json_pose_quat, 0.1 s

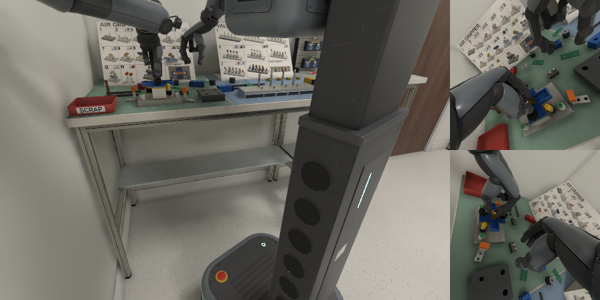R 507 -28 988, 0 0 -100, 88 47 0, 36, tips 17 20 124, 26 73 125, 6 73 125, -13 40 66. L 520 112 955, -1 0 -100, -93 36 1, 12, tips 16 -28 124, 24 -56 125, 6 -57 125, -13 -41 67. Base. Camera -278 454 1104, 68 -55 -48, -63 -78 1
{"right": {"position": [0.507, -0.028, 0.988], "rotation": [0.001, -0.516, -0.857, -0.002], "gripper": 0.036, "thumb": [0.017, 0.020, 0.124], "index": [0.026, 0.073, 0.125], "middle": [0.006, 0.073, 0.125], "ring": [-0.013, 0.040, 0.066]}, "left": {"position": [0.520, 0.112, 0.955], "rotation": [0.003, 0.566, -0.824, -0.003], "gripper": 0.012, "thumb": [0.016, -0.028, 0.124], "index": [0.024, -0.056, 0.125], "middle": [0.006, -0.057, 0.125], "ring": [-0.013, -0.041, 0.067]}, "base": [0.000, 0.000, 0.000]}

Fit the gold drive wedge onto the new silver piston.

{"right": {"position": [0.508, -0.028, 0.988], "rotation": [0.002, -0.516, -0.857, -0.001], "gripper": 0.037, "thumb": [0.017, 0.021, 0.124], "middle": [0.006, 0.074, 0.125]}, "left": {"position": [0.522, 0.112, 0.950], "rotation": [0.002, 0.567, -0.824, -0.001], "gripper": 0.000, "thumb": [0.018, -0.039, 0.122], "index": [0.024, -0.052, 0.124], "middle": [0.006, -0.054, 0.124], "ring": [-0.013, -0.041, 0.064]}}
